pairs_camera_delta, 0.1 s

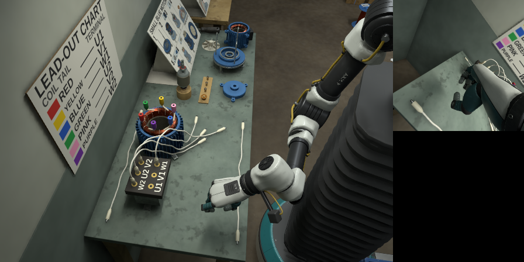R 63 228 868, -15 57 81, -98 3 -20, 14, tips 17 27 107, 17 67 108, 6 44 74, -9 40 66, -21 39 60. Base. Camera 911, 0 -64 -77

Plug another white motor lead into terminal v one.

position x=+24 y=+24 z=+3 rotation rx=-9.1 ry=+3.3 rz=-0.8 grip=+1 index index_x=+0 index_y=+0 index_z=+0 middle middle_x=+0 middle_y=+0 middle_z=+0 ring ring_x=+0 ring_y=+0 ring_z=+0 little little_x=+0 little_y=+0 little_z=-1 | base forward=+0 left=+0 turn_left=+0.0
